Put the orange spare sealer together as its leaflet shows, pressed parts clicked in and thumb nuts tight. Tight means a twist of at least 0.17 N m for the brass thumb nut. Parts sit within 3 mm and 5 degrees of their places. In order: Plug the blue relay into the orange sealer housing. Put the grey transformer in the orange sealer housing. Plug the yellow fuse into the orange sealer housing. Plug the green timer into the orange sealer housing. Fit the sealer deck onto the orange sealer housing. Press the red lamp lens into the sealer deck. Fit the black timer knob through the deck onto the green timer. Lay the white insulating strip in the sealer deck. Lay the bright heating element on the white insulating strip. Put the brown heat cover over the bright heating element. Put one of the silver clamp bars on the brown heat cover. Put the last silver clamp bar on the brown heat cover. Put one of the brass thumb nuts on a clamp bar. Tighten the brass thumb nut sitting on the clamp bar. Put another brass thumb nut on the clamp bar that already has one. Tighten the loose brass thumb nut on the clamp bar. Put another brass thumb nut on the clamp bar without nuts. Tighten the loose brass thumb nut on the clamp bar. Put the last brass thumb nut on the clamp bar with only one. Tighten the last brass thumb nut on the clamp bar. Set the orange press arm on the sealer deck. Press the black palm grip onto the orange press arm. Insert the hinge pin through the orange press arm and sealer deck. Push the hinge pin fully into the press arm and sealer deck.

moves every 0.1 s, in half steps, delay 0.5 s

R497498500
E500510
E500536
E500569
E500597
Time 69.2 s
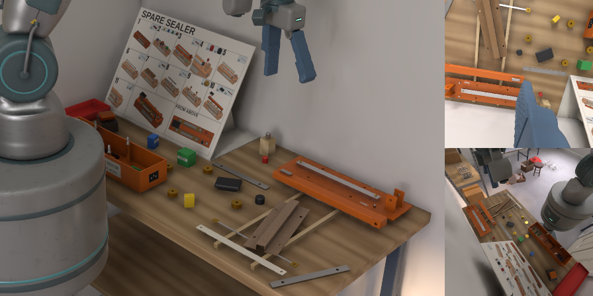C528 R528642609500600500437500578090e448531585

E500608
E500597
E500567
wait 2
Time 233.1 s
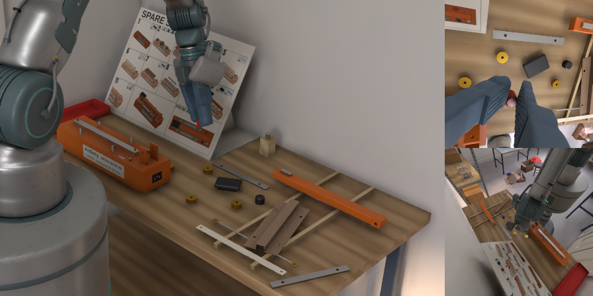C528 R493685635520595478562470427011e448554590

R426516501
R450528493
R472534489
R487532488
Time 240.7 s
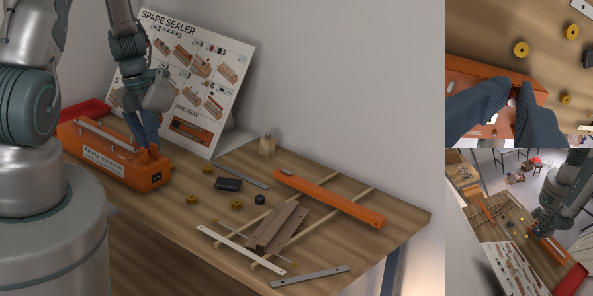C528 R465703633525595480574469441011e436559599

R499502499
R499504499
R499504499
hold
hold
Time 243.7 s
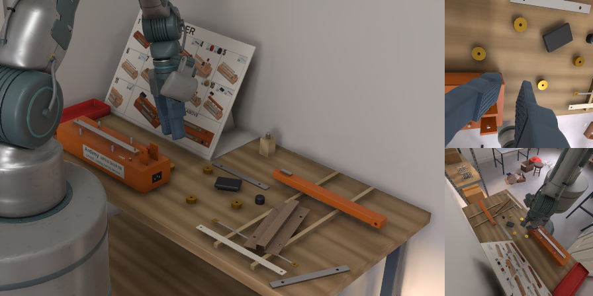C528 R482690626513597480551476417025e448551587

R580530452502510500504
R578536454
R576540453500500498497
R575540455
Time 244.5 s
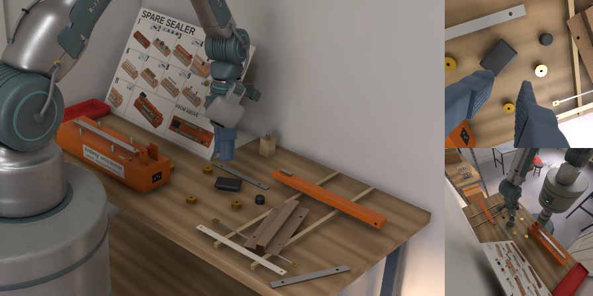C528 R510698611503599484523483404030e470559580

R502530500
R498520500
R498508500
hold
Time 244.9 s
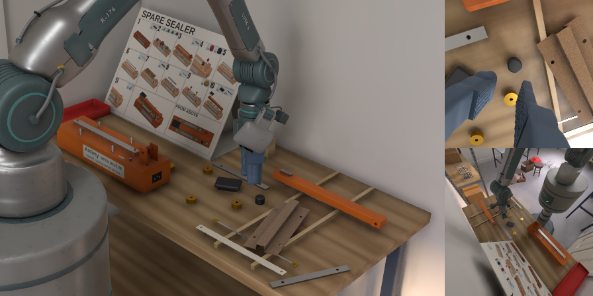C528 R523706603503599484523483404027e479565578

R498498500
hold
hold
hold
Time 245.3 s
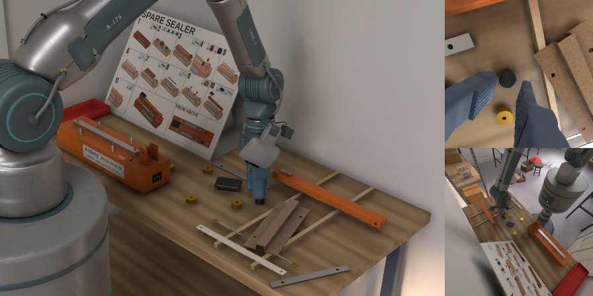C528 R525714602504599484523483404027e482570579

R498498500
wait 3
R498502500
R498508500
R498514500
R498516500
R498512500
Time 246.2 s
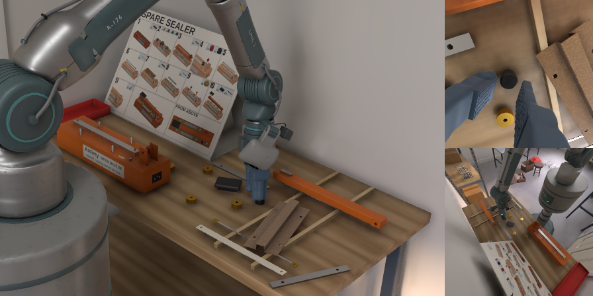C528 R525714603504599484523483404027e482571580

R498506500
R498502500
hold
hold
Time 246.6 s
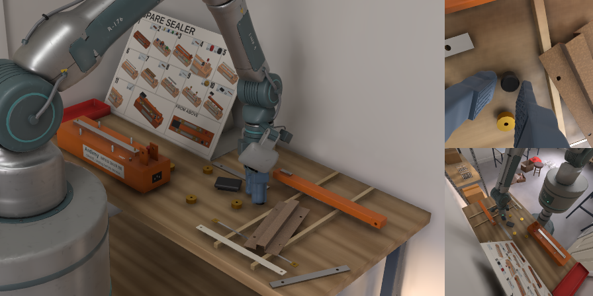C528 R525717603504599484523483404027e483573580

hold
R498496500500500500497
hold
R498498500500500500492
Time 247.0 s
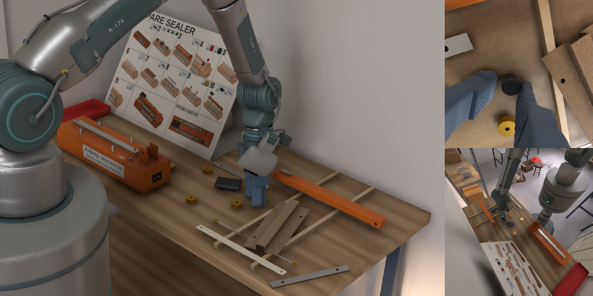C528 R525719603504599484523483404027e483574581

hold
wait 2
R498498500500500500492
hold
hold
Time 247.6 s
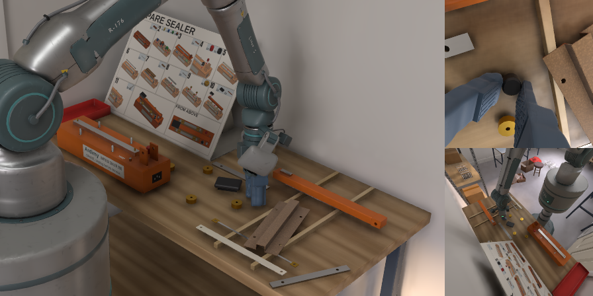C528 R525718603504599483523483404021e483574581

R498498498500500500504
R498498498500500500490
hold
hold
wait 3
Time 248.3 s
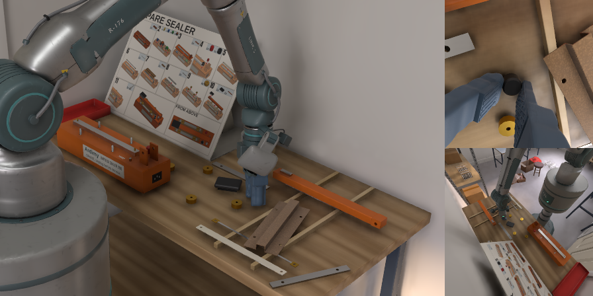C528 R525718603504599483523483404020e483574581

R498488500
R496476499
R496460499
R492452499
R482446501500496500500
R467444505500492500500
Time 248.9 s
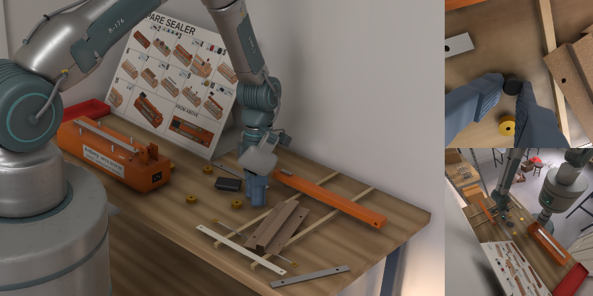C528 R525718603504599483523483404019e483574581

R442450509500486500500
R423458513500480500500
R413464515500478500500
R414464516500478502500
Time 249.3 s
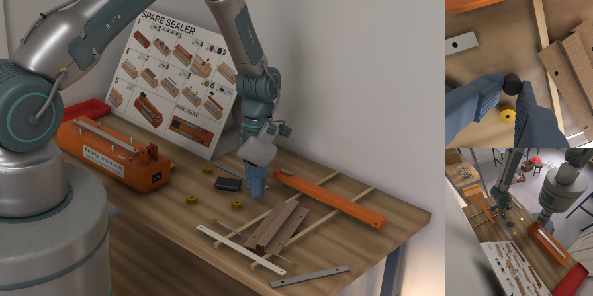C528 R524710603504599484524483404019e479567579

R414466515499478502500
R413468513499478502500
R412468511499476502500
R412466512499476502500
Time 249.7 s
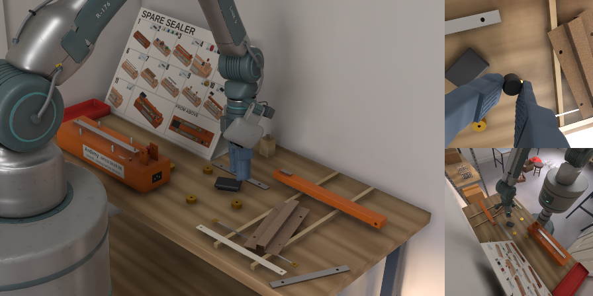C528 R513702605506599484532483407019e471559578

R412468513499480502500
R411474514499484502500
R410484515502490501500
R408490516502494501500
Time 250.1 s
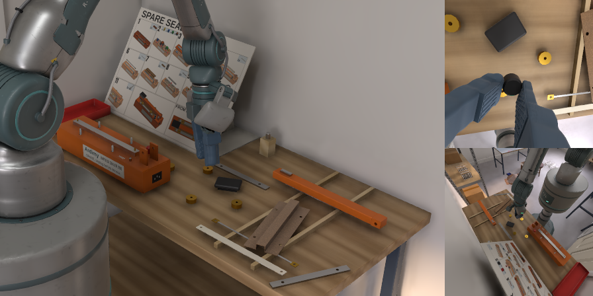C528 R493695609509598485549483414019e456548579

R408494517
R411498516
R422510513
R437520512
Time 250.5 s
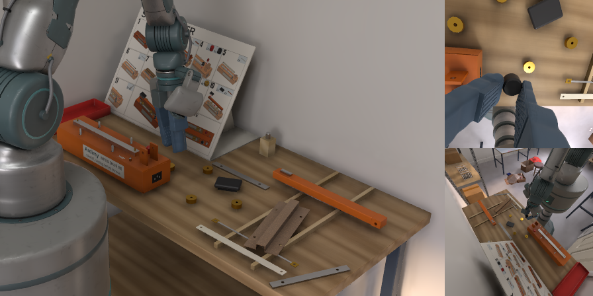C528 R477689611511598486559482422019e446544578

R463528509
R485530505
R496526502
R498516499
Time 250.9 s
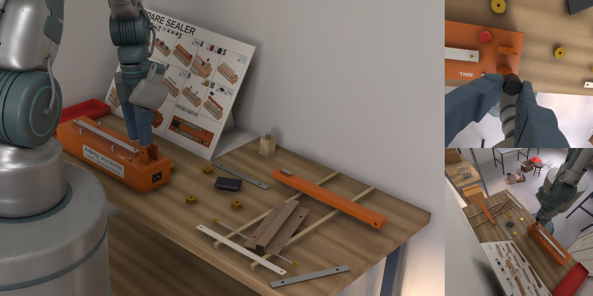C528 R457688616512598487562482423019e433542581

R498506499
hold
hold
hold
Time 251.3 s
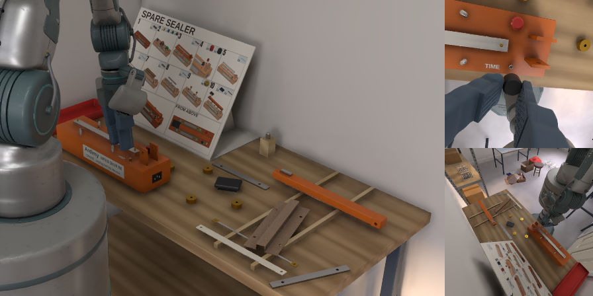C528 R450694618511598486562482423019e432545586

hold
hold
R501498496
hold
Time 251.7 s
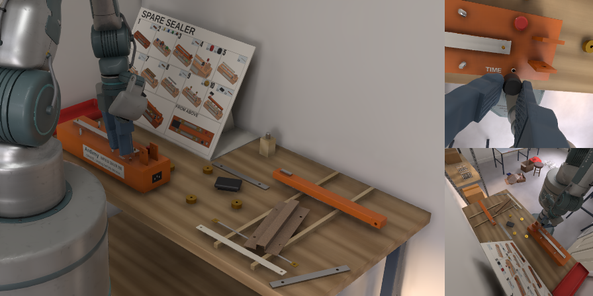C528 R450696618511599487562483423019e432546587

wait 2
R503500499
R506504502
R509508501
R509510501
R507510500
R504508501
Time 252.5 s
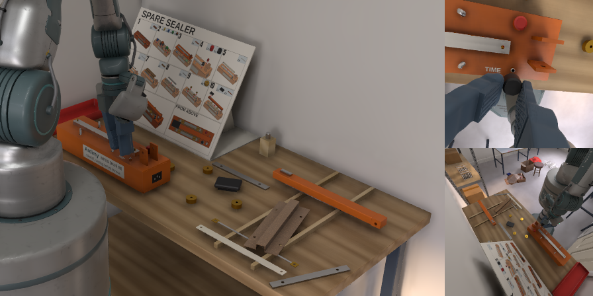C528 R450696618511599487561483423019e432546588

R501506498
R501504498
hold
hold
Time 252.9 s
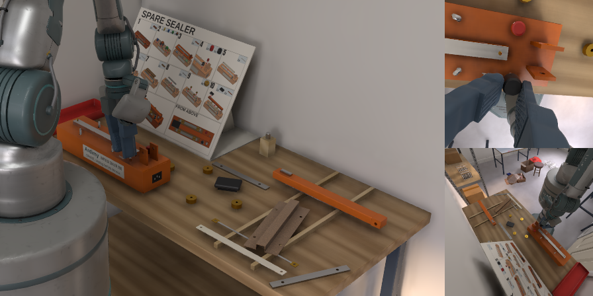C528 R452699618511599487562483423019e434548589

hold
R499500497
R499502497
R499502497
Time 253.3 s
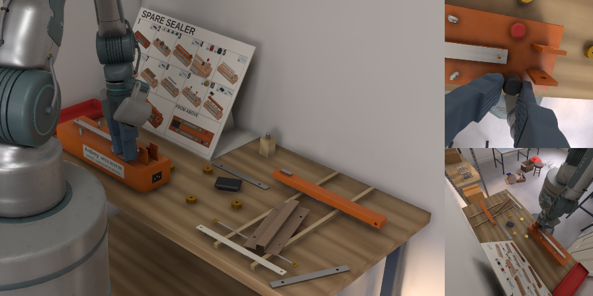C528 R452700619511599487561483423019e434549590

R499502497
R499502497
R499502497
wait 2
R499498497
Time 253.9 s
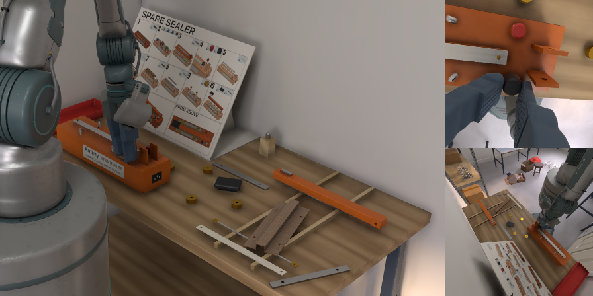C528 R452701619511599487561483423019e435550591

hold
hold
R499500497
hold
